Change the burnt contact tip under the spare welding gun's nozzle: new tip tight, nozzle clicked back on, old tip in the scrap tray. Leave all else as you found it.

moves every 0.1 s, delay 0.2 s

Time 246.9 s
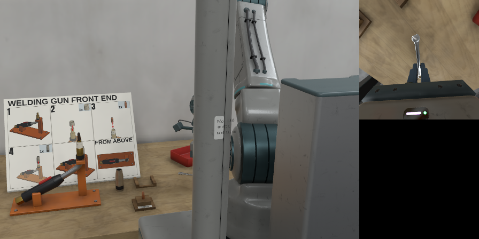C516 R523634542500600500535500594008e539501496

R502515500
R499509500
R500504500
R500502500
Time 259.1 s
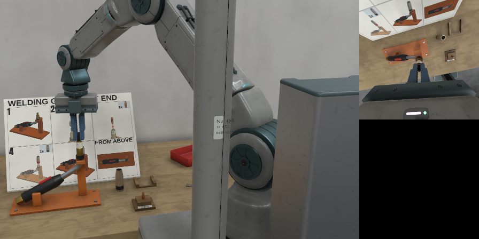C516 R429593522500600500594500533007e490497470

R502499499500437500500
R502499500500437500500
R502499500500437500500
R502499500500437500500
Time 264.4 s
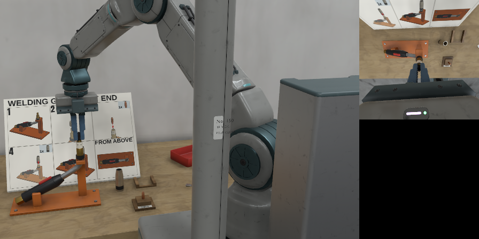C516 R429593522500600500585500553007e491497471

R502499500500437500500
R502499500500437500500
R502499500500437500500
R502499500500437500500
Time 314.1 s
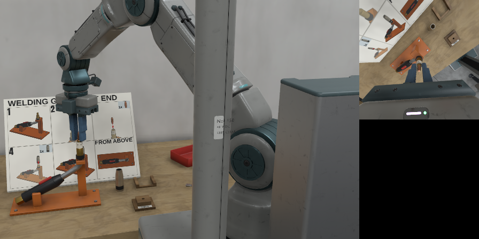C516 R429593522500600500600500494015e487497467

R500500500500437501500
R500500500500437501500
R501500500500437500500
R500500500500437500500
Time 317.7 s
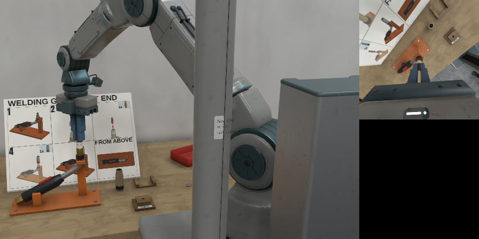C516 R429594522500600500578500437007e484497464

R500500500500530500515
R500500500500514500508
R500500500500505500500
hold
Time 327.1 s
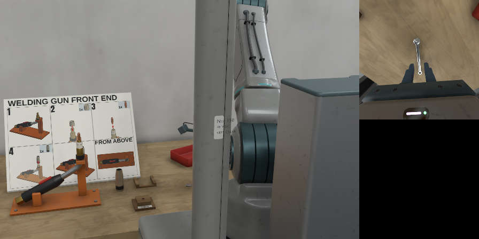C516 R523634543500600500535500594026e538501496

hold
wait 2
R503505499
R506511497
R506515497
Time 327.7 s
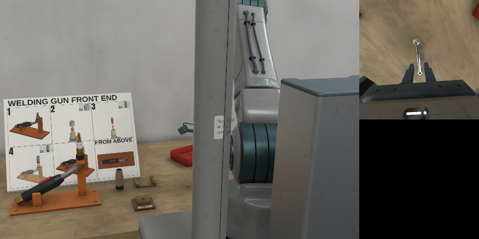C516 R524634543500600500535500594026e538501497

R504514498
R501511499
R500507500
R500504500
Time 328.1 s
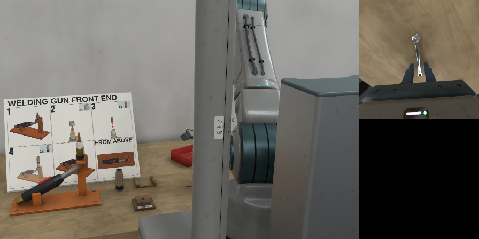C516 R526640542500600500535500594026e538505499

R500503500
hold
hold
hold
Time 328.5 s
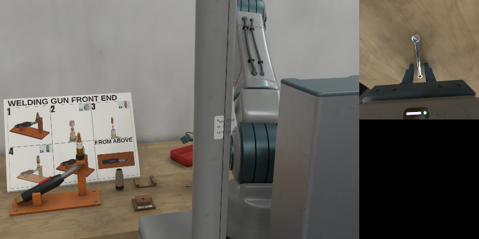C516 R525641542500600500535500594026e538506500

R501500500500499500474
hold
hold
hold
hold
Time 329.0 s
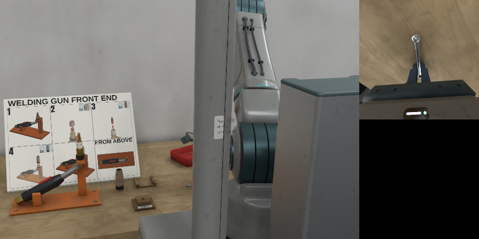C516 R526641542500600500534500594008e538506500

hold
R499492500
R498483499
R491474498
R482469497
R468467496
R459467495499499500500
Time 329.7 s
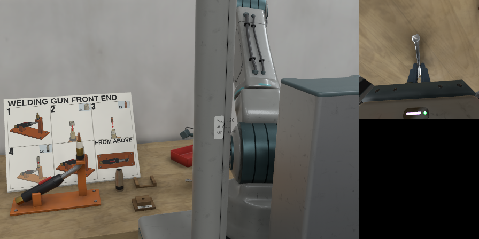C516 R523634542500600501534500594008e537500495

R454468494
R453468494
R454468494500499500500
R453468494
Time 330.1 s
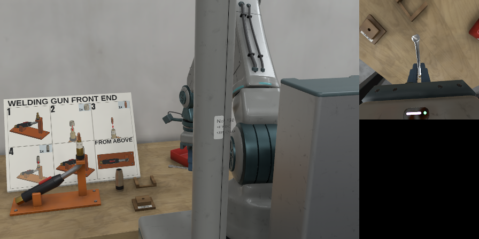C516 R507620539500600500533500594008e529493487

R453469494500499500500
R453471493
R452472494500499500500
R451473494
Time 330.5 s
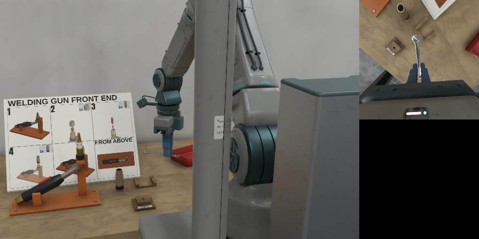C516 R485606535500600500532500595008e522489480

R450474494500499501500
R449476493500499501500
R449478493500499500500
R448479493500499500500
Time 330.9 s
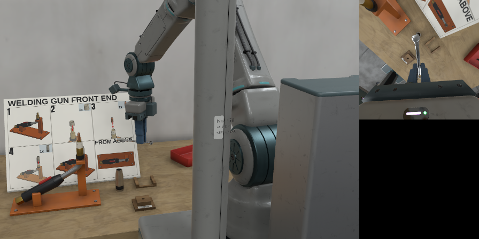C516 R465595531500600500531500595008e514488476

R448480493500499500500
R448480493500499500500
R447481493500498500500
R449483494
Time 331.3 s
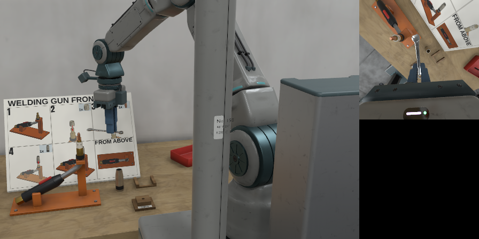C516 R446588528500600500530500595008e505491476

R456488495
R465494496
R478504497
R488512498
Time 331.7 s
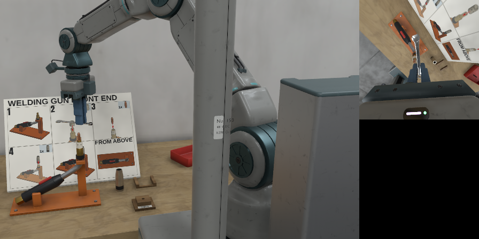C516 R427581525501600500529500596008e494498476

R496512500
R499508500
R500504500
hold
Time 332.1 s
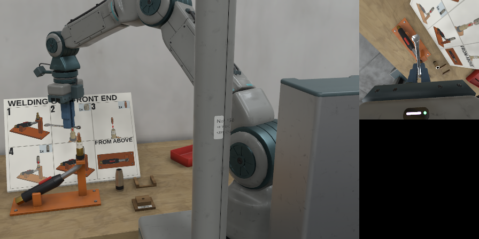C516 R422585524500600500529500596008e492500477

hold
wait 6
R500502500
R500504500
R500505500
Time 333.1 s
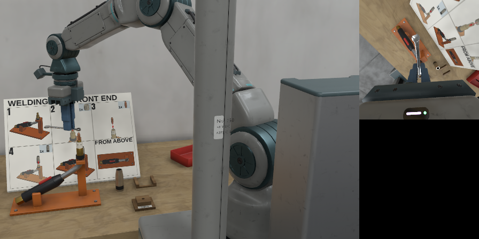C516 R422586524500600500529500596008e492500477

R500505500
R500505500
R500505500
R500504500
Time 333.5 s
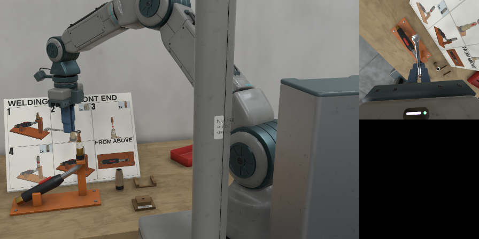C516 R422589524500600500529500596008e491501478

R501504500
R501503500
R501503500
R500503500
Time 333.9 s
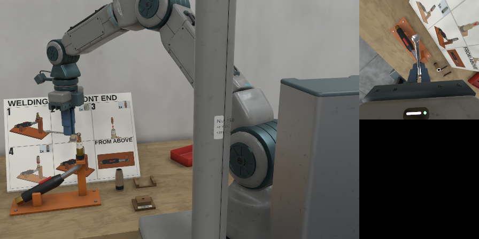C516 R422590524500600500529500596008e491501478

R500503500
R500500500
hold
hold
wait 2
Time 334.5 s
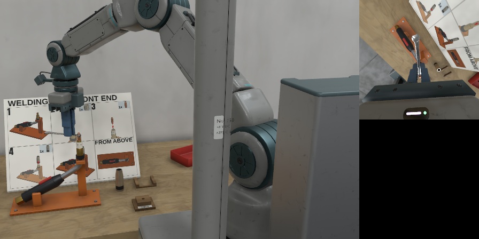C516 R422591524500600500529500596008e491502478

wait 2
R500498500
hold
R500500500
R500502500
R501503500
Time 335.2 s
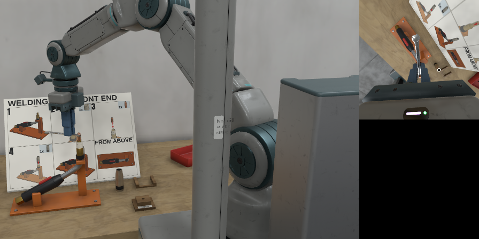C516 R422590524500600500529500596008e491502478

R501503500
R500503500
R500502500
R500501500
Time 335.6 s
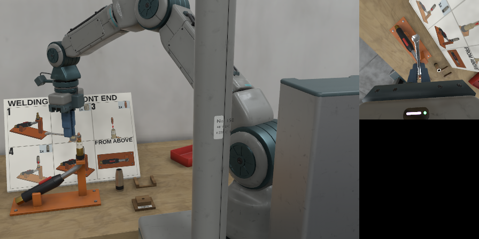C516 R422592524500600500529500596008e491502478

hold
hold
R501500501500506501500
R502500503500513501500
R502500504500517500500
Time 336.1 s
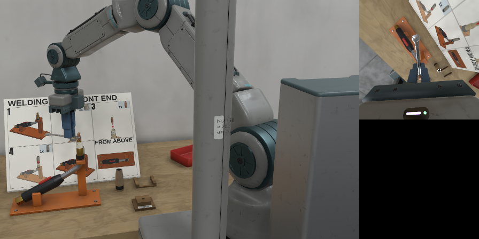C516 R422592524500600500531500595008e491502478

R503500504500518499500
R503500504500519500500
R503500504500520500500
R504500504500520499500
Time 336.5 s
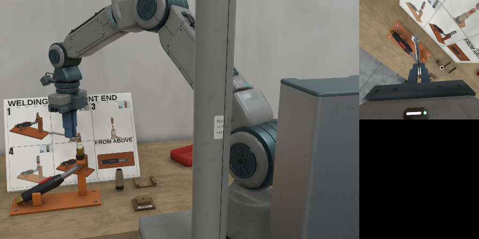C516 R423592526499600500554500584008e490502477

R504500503500518499500
R503500503500516499500
R503500502500514499500
R503500502500511499500
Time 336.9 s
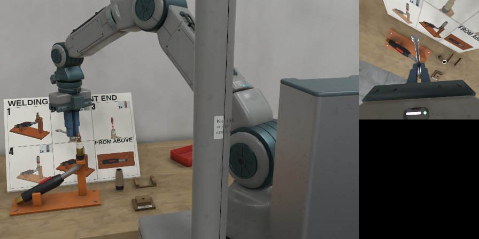C516 R424592527500600500572500569008e489502477

R502500501500508500500
R502500501500507500500
hold
hold
